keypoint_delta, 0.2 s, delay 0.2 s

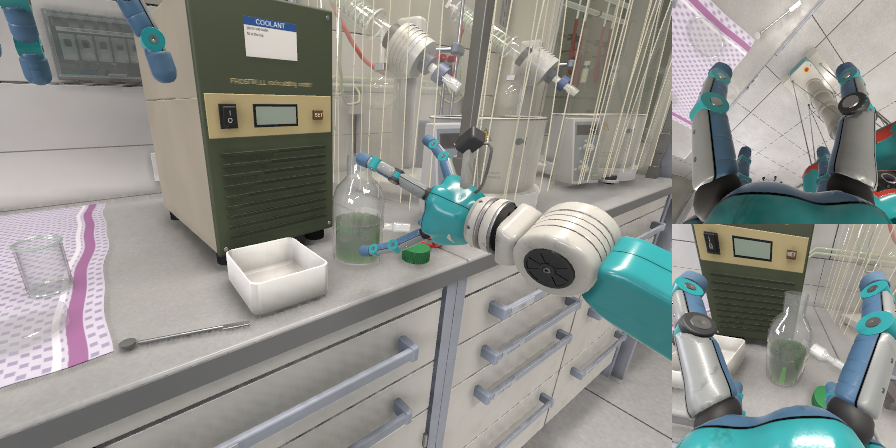R 80 114 452, -63 -5 77, 59 62 52, 126, tips 0 -89 113, 89 0 113, 0 89 113, -89 0 113. L -176 -26 201, 0 100 0, 84 0 54, 126, tips 0 73 123, 73 0 123, 0 -73 123, -73 0 123. Camera 247, 0 33 94, 100 0 0

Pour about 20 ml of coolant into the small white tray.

R481500515518500533521522498t500500500i500500500m500500500r500500500 L500500500
